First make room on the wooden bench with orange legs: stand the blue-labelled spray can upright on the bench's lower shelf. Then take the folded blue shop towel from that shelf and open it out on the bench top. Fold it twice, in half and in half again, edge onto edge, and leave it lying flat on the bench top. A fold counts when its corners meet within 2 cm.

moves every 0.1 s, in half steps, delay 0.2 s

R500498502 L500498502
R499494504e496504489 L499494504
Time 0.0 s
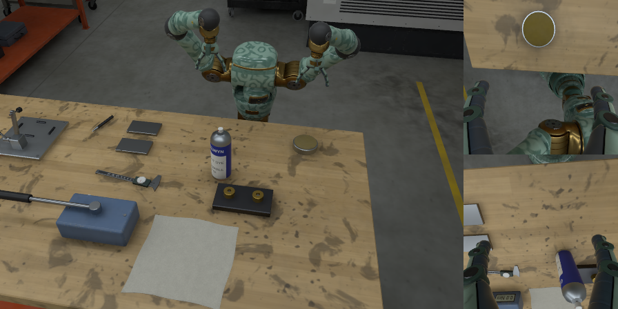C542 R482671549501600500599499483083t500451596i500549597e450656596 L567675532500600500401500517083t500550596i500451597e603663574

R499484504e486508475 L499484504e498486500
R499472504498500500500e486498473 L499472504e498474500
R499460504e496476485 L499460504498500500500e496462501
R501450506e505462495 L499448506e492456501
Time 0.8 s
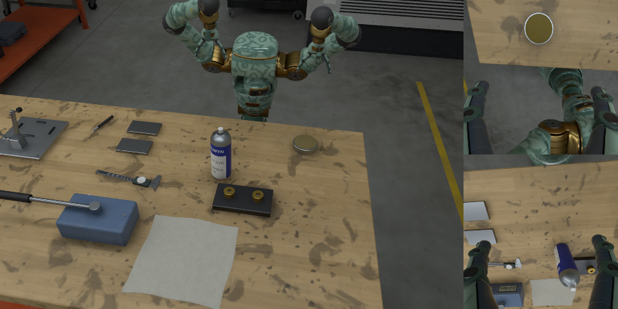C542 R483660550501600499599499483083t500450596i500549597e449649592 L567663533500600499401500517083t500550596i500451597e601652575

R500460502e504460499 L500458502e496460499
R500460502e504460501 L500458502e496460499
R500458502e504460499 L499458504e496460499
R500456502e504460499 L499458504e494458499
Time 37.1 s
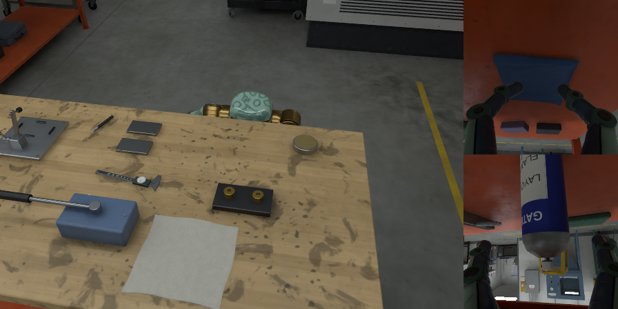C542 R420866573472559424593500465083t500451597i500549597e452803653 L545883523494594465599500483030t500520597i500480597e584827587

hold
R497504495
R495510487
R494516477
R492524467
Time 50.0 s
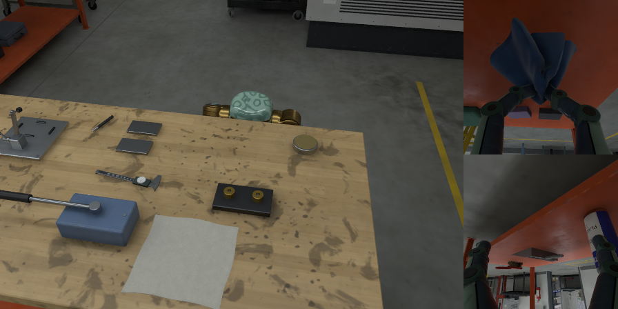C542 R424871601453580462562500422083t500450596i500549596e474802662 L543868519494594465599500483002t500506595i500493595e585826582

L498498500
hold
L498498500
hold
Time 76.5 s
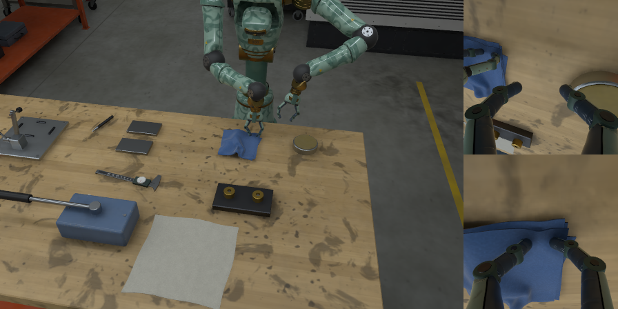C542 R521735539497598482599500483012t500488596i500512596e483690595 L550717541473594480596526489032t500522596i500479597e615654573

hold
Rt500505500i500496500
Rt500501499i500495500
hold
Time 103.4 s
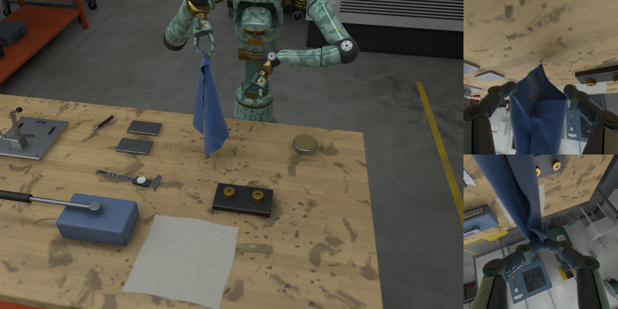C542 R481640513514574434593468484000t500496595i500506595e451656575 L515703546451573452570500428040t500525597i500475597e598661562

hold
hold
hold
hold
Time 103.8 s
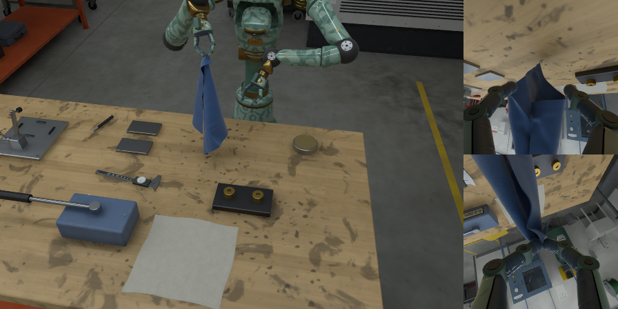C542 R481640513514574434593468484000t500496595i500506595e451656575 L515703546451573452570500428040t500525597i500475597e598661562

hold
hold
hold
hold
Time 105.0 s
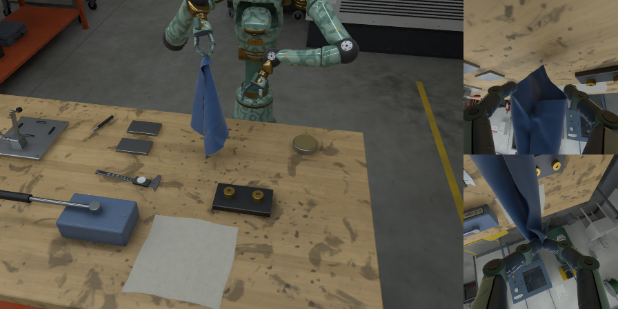C542 R481640513514574434593468484000t500496595i500506595e451656575 L515703546451573452570500428040t500525597i500475597e598661562

hold
hold
hold
hold
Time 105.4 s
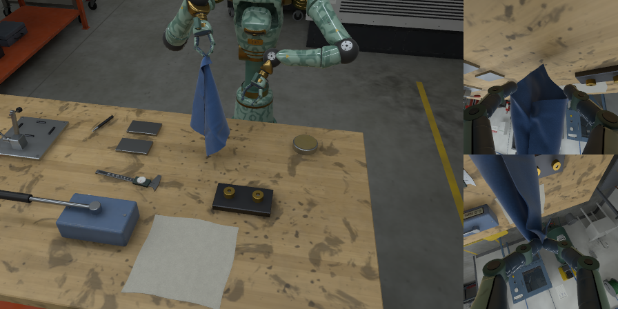C542 R481640513514574434593468484000t500496595i500506595e451656575 L515703546451573452570500428040t500525597i500475597e598661562

hold
hold
hold
hold
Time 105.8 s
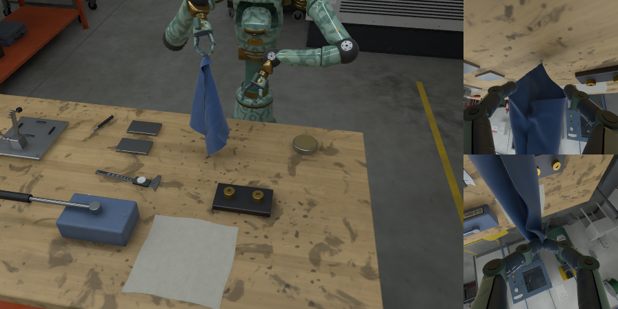C542 R481640513514574434593468484000t500496595i500506595e451656575 L515703546451573452570500428040t500525597i500475597e598661562

hold
R499498504498494500500
R499498504496486501500
R497498507494476503500
R496496509491468506500
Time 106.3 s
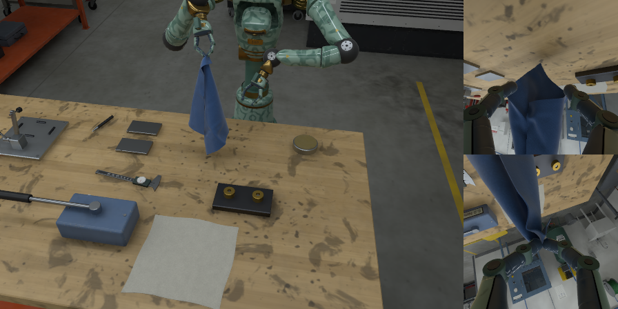C542 R481640513515574434593468485000t500496595i500506595e450656575 L515703546451573452570500428040t500525597i500475597e598661562

R494496509489462508500
R493498507489458508500
R493498507491456506500
R496496509491458506500
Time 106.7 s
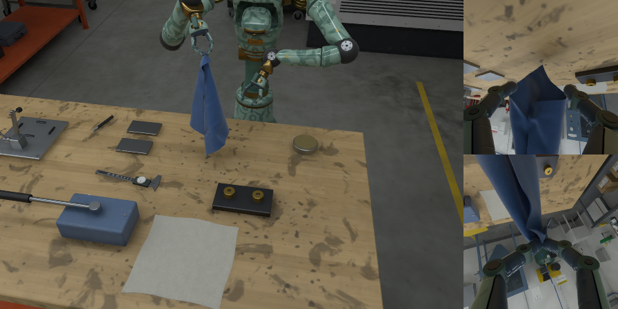C542 R481640514525571434595470505000t500496595i500506595e447657578 L515703546451573452570500428040t500525597i500475597e598661562

R496496509489458508500
R495496507489458508500
R495496507489458506500
R495496507489458506500
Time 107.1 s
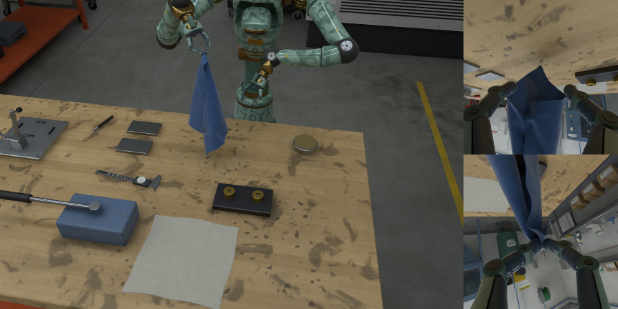C542 R479639516544568441589478541000t500496595i500506595e444657580 L515703546451573452570500428040t500525597i500475597e598661562

R496496509489458508500
R496496509489458508500
R497496507491456508500
R497498507491458508500
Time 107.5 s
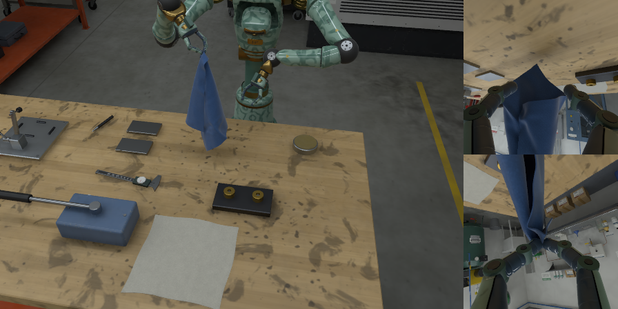C542 R478639517558566452572486568000t500496595i500506595e443656580 L515703546451573452570500428040t500525597i500475597e598661562

R497498507489460506500
R497496507491462506500
R497496507493470505500e499482494
R499498506494482503500
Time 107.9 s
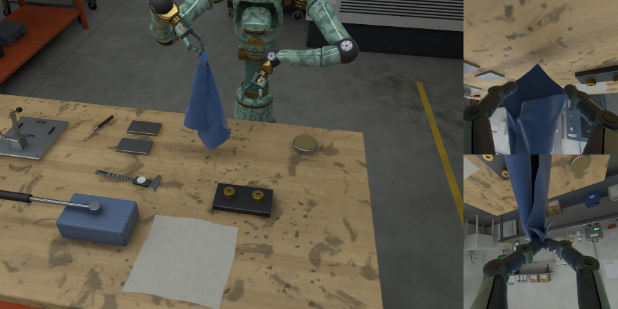C542 R477639518567566467548495587000t500496595i500506595e443653579 L515703546451573452570500428040t500525597i500475597e598661562

R499498504498492500500
hold
hold
hold
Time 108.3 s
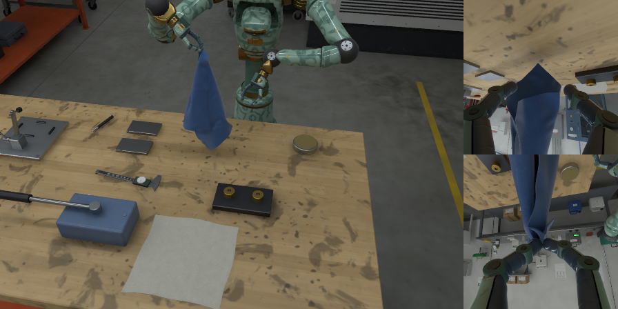C542 R477638519570566474535499594000t500496595i500506595e443650578 L515703546451573452570500428040t500525597i500475597e598661562

hold
hold
hold
hold
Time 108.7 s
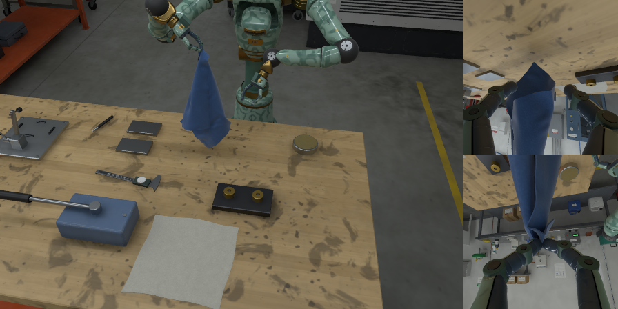C542 R477638519570566475534499594000t500496595i500506595e443650578 L515703546451573452570500428040t500525597i500475597e598661562

hold
hold
hold
hold
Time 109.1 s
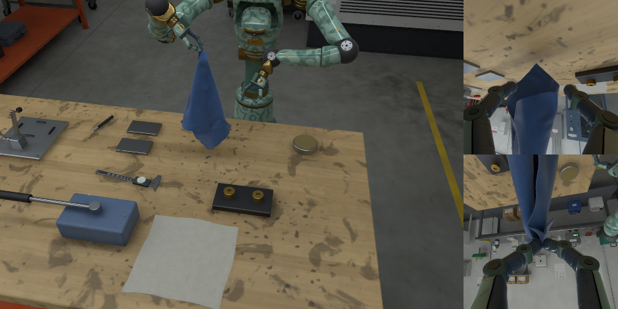C542 R477638519570566475534499594000t500496595i500506595e443650578 L515703546451573452570500428040t500525597i500475597e598661562

hold
hold
hold
hold
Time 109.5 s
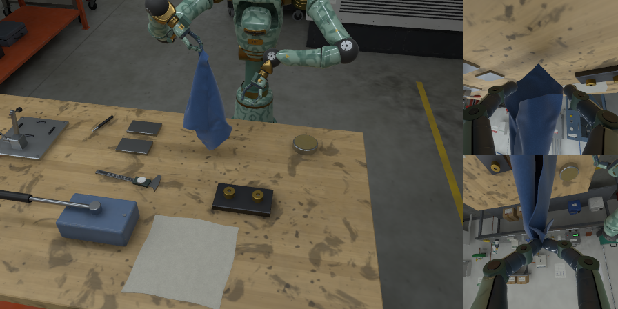C542 R477638519570566475534499594000t500496595i500506595e443650578 L515703546451573452570500428040t500525597i500475597e598661562

hold
hold
hold
hold
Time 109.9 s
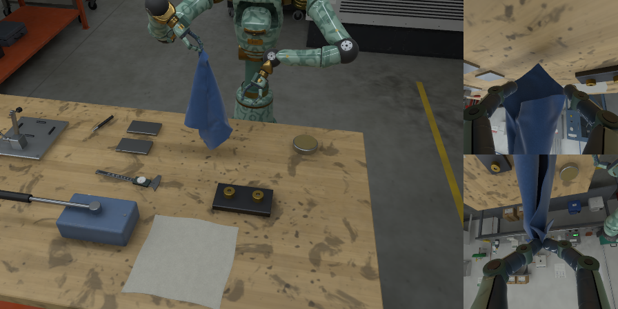C542 R477638519570566475534499594000t500496595i500506595e443650578 L515703546451573452570500428040t500525597i500475597e598661562

hold
hold
hold
hold
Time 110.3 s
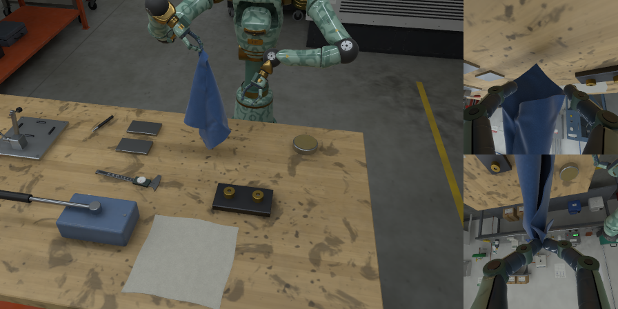C542 R477638519570566475534499594000t500496595i500506595e443650578 L515703546451573452570500428040t500525597i500475597e598661562

hold
hold
hold
hold
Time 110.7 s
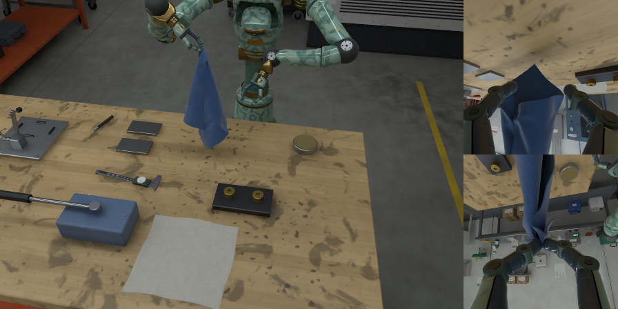C542 R477638519570566475534499594000t500496595i500506595e443650578 L515703546451573452570500428040t500525597i500475597e598661562

hold
hold
hold
hold
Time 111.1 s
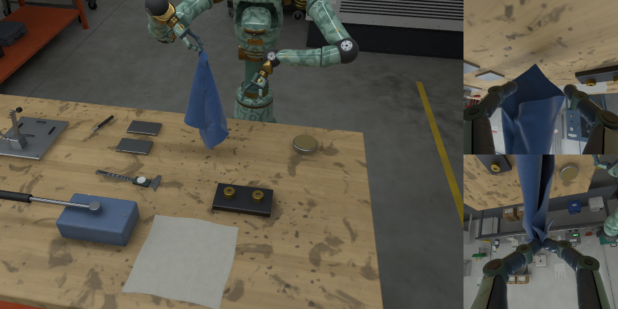C542 R477638519570566475534499594000t500496595i500506595e443650578 L515703546451573452570500428040t500525597i500475597e598661562

hold
hold
hold
hold
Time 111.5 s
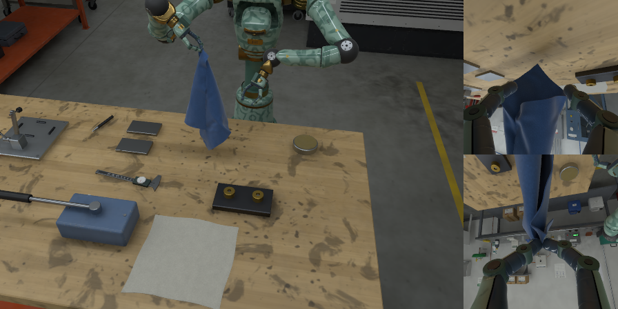C542 R477638519570566475534499594000t500496595i500506595e443650578 L515703546451573452570500428040t500525597i500475597e598661562

hold
hold
hold
hold
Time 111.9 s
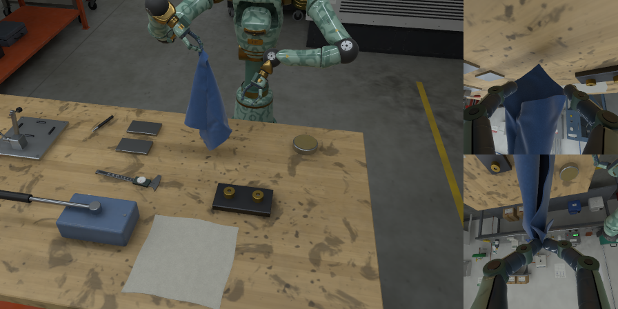C542 R477638519570566475534499594000t500496595i500506595e443650578 L515703546451573452570500428040t500525597i500475597e598661562

hold
hold
hold
hold
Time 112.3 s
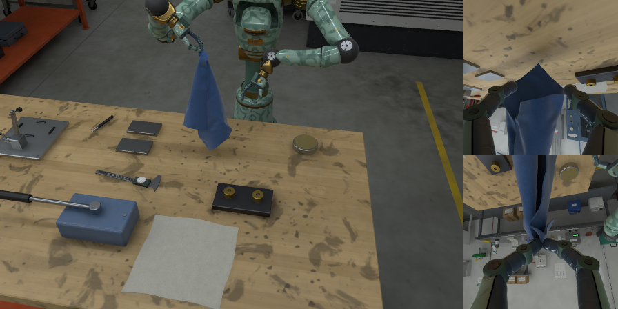C542 R477638519570566475534499594000t500496595i500506595e443650578 L515703546451573452570500428040t500525597i500475597e598661562

hold
hold
hold
hold
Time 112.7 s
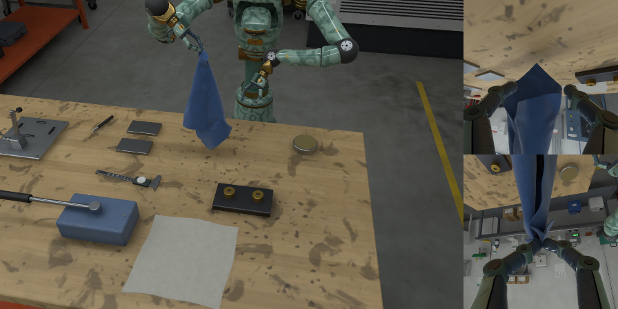C542 R477638519570566475534499594000t500496595i500506595e443650578 L515703546451573452570500428040t500525597i500475597e598661562

hold
hold
hold
R503498504 L504498501506496501500
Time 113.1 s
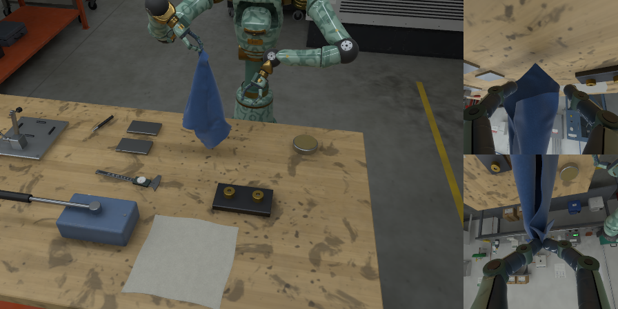C542 R477638519570566475534499594000t500496595i500506595e443650578 L515703546451573452570500428040t500525597i500475597e598661562

R503498506 L508496499514490501500
R503498507498498500500 L515496495525480501500
R504498509498496500500 L521496492535472500500
R504498511 L523498492543468500500
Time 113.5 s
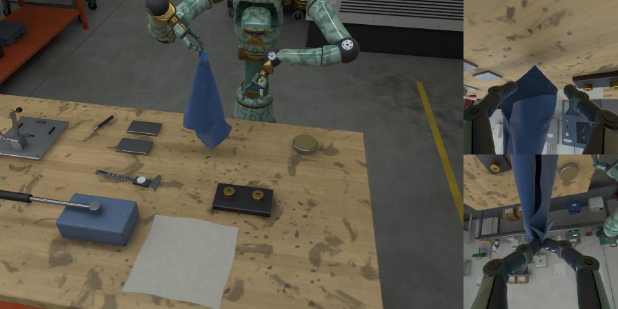C542 R477638519570566475534499594000t500496595i500506595e443650578 L516702546453576456574506432040t500525597i500475597e598661562

R504496511500498500500 L523496492545466502500
R504496511500496500500e494494503 L524496489545466502500e507478493
R504498511e491492504 L524496489543466502500
R504498511500496500500e491494506 L522498490543468504500
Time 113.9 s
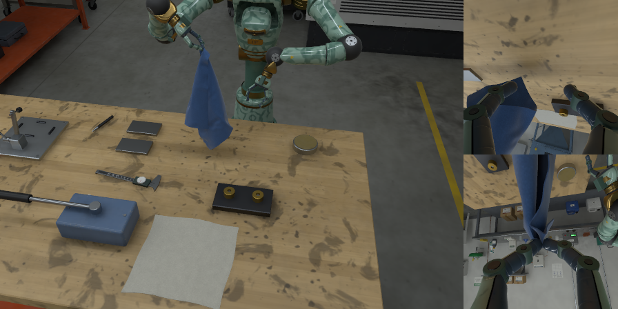C542 R478638521571566476532500595000t500496595i500506595e442651578 L521702544461588471587524457040t500525597i500475597e600658561

R506498513500496500500e493496505 L519498490546468506500
R507496517500496500500e495498505 L516500487547468510500
R508496519500494500500e497500505 L512500486545470514500
R508496521500494500500 L510502488543470514500
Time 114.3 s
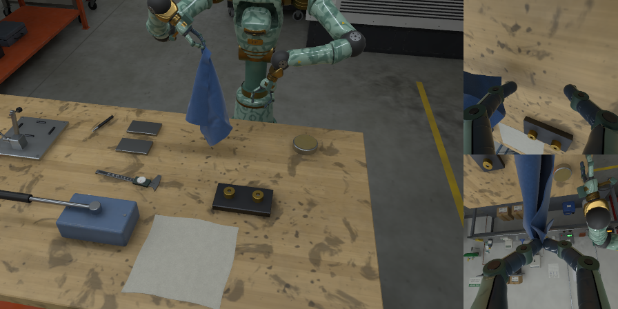C542 R479638523572566478529500596000t500496595i500506595e440650580 L526702542462592492592537490040t500525597i500475597e602654561

R508498521500494500500 L510502488546470516500
R508498521500494498500 L510502486546470516500
R508496519500492498500 L510502486544472516500
R508496519500492500500 L510502488544472516500
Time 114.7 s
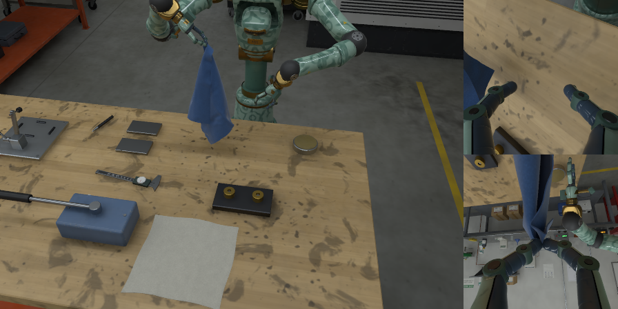C542 R480637527573566482525500597000t500496595i500506595e439650581 L528703538451586513586545524040t500525597i500475597e603655563

R508496521500494500500 L508504488544470518500
R508496521500494498500 L506504489544470520500
R508496521498494498500e491496506 L504504489543472523500
R508496523498494500500e487494508 L502504487539472525500
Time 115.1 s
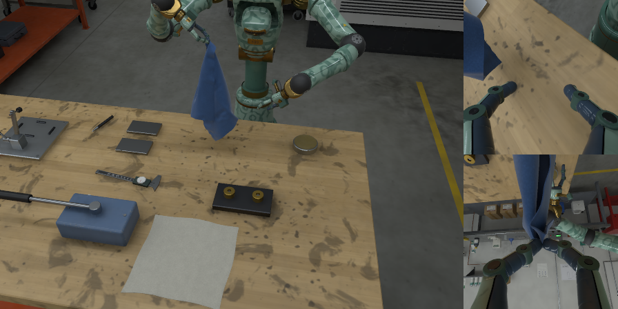C542 R482637530574566485520499598000t500496595i500506595e439651582 L529703535436572527571542557040t500525597i500474597e604658564

R508496523500492500500e491496508 L500504488538472528500
R508496521500492500500 L500504490538470528500
R508498521500492500500 L500504490538470530500
R508498523500494498500 L500504490538472530500
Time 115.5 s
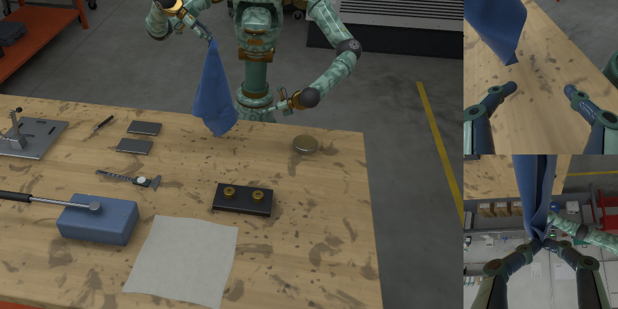C542 R483636535575565489515500599000t500496595i500506595e436651584 L529704532418548530549533581040t500525597i500474597e602664567

R508496523500494498500 L498504490538472530500
R508496521500494500500 L498504490538472528500
R508498519500494500500 L499504492535474524500e478540524
R505498515500494500500 L499502494526480520500e478538524
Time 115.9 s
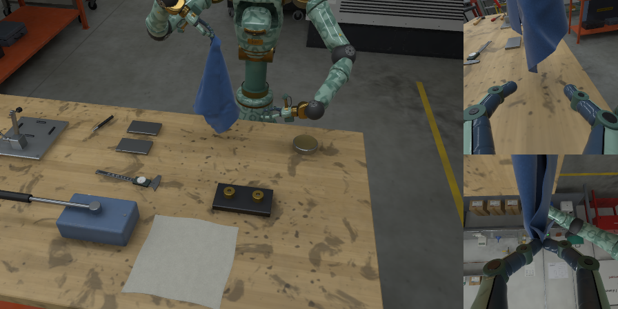C542 R485636539576565492510500600000t500496595i500506595e436652585 L529705529404521520524515596040t500525597i500474597e600671571

R504498511 L500502498517488513500
L500500500507494507500
R501498504
hold
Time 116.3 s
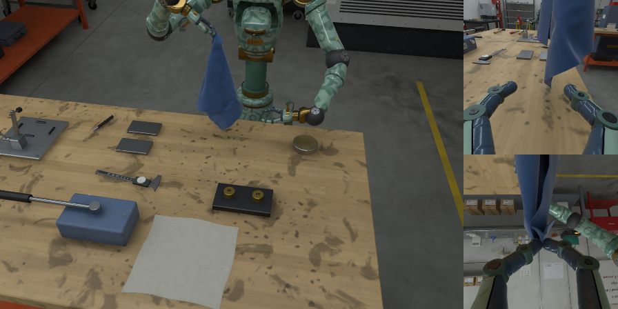C542 R486636541576565495507500600000t500496595i500506595e436652585 L528705528401506511511500599040t500525597i500474597e597677576

hold
hold
hold
hold
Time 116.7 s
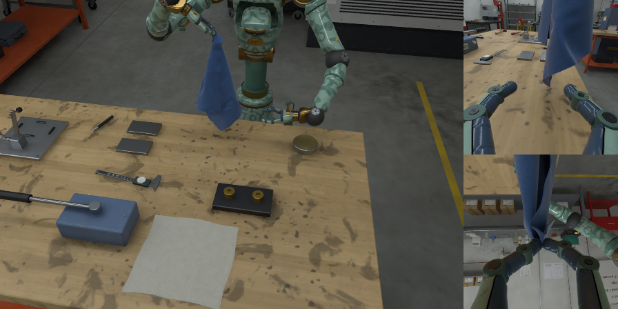C542 R486636541576565495507500600000t500496595i500506595e436652585 L528705528401505510510500599040t500525597i500474597e596678576

hold
hold
hold
hold
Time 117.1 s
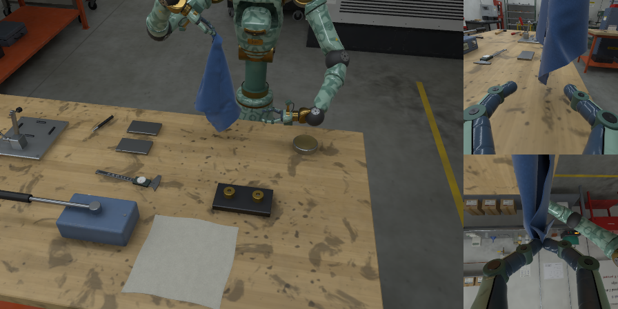C542 R486636541576565495507500600000t500496595i500506595e436652585 L528705528401505510510500599040t500525597i500474597e597678576

hold
hold
hold
hold
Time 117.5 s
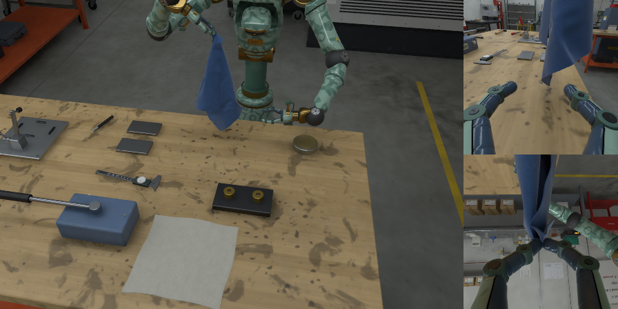C542 R486636541576565495507500600000t500496595i500506595e436652585 L528705528401505510510500599040t500525597i500474597e597678576

hold
L492498500500502500500t500499500i500501500
L481496495500504500500t500494499i500509498
L468494490500508500500t500496500i500504500
L457494486500512500500t500495499i500508499
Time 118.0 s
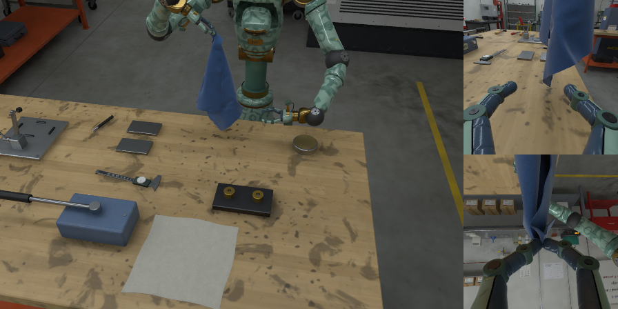C542 R486636541576565495507500600000t500496595i500506595e436652585 L528705527401505511511500599040t500525597i500475597e596678575

L451494487500514500500t500500501i500499500
L450494491500512500500t500501500i500499500
L451494497500510500500
L452496503500510500500
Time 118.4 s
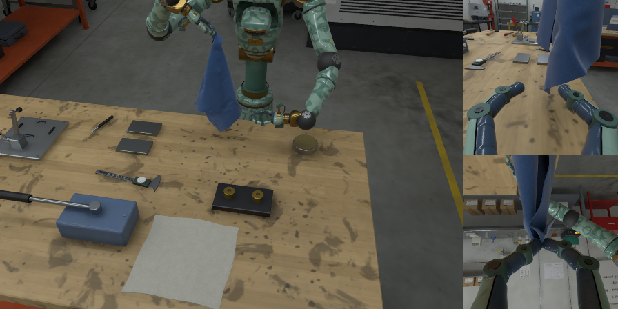C542 R486636541576565495507500600000t500496595i500506595e436652585 L521705525402505517517500599029t500520596i500481597e586677569

L456496506500510500500
L460494505500508500500
L471496505500506500500
L481496506
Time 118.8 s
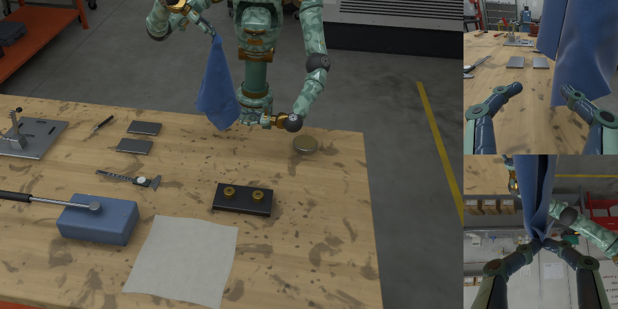C542 R486636541576565495507500600000t500496595i500506595e436652585 L510704524403505525525500597032t500522596i500479597e576676565

hold
L499498504
hold
hold
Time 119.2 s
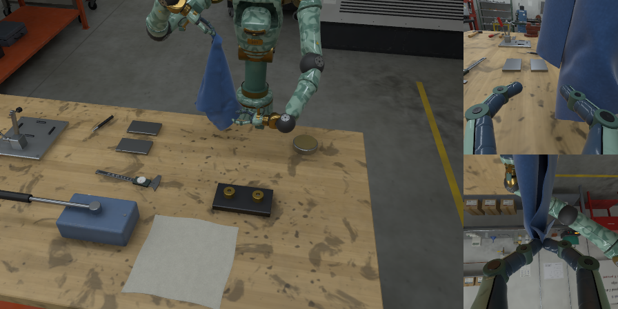C542 R486636541576565495507500600000t500496595i500506595e436652585 L504703524404505529529500596032t500522596i500479597e572676564

hold
hold
L503496504
hold
hold
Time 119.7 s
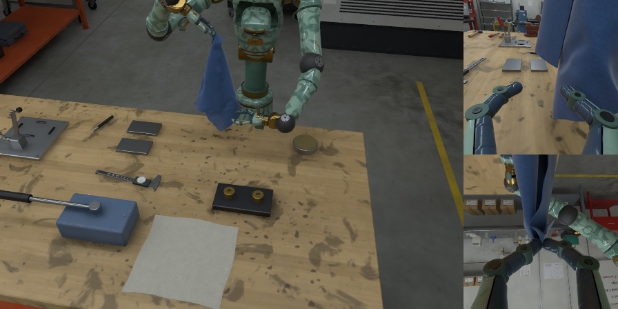C542 R486636541576565495507500600000t500496595i500506595e436652585 L504704524404505529529500596032t500522596i500479597e571676564

hold
L497498507
L488496510498502500500
L476496513498504500500
L468496516500504500500
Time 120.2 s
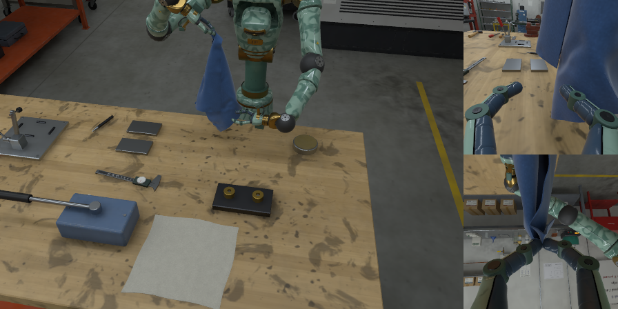C542 R486636541576565495507500600000t500496595i500506595e436652585 L504703524404505529529500596032t500522596i500479597e572676564

L467494518500504500500
L470494522
L480496524500504498500
L491498526
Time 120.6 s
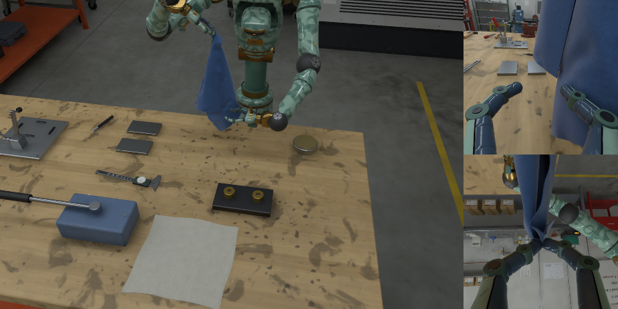C542 R486636541576565495507500600000t500496595i500506595e436652585 L497703527405505532532500595032t500522596i500479597e568676564

L499498527500502500500
L501498528500502500500
L504498530500504500500
L503496528
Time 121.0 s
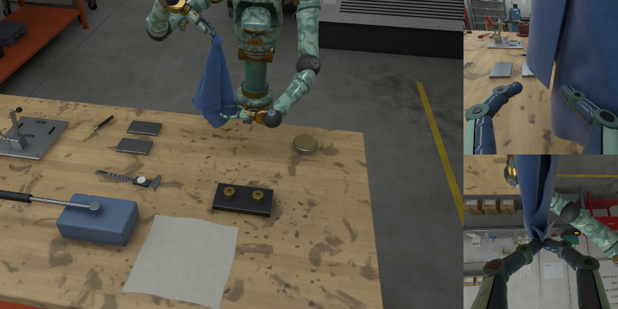C542 R486636541576565495507500600000t500496595i500506595e436652585 L494703532406506533534500594032t500522596i500479597e569678566

L504498522
L503498514
hold
hold
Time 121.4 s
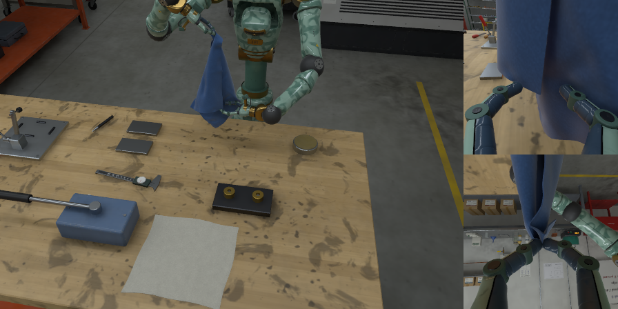C542 R486636541576565495507500600000t500496595i500506595e436652585 L494703537407506535535500594032t500522596i500479597e573680568

hold
L503498504
hold
hold
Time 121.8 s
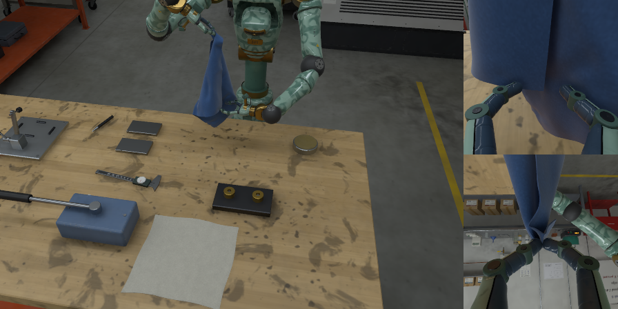C542 R486636541576565495507500600000t500496595i500506595e436652585 L494703538407506535535500594032t500522596i500479597e573680569

hold
hold
hold
hold
